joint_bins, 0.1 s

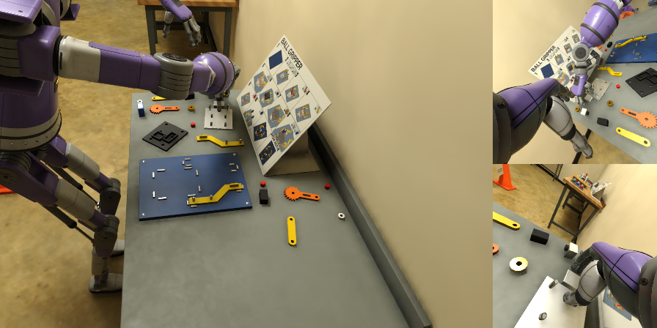R joints 97 3 -106 57 111 -37 -40, 526 132 862, 0 0 -100, 16 99 0, 50, tips 15 14 124, 24 79 125, 6 79 125, -10 40 66. L joints 113 87 -90 132 84 -55 13, 395 245 1058, 0 0 -100, -82 57 0, 96, tips 15 12 123, 21 -106 124, 4 -106 125, -13 -107 122. Torso joints 475. Base. Camera 341 -889 1575, 22 68 -70, 97 -21 10

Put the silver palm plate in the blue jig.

128 128 128 128 128 128 128 128 128 130 128 128 126 129 128 126 128 128 128 128 128 128 128 128 128 128 128 255 128 128 128 128 128 128 128 128 128 128 128 128 128 128 128 128
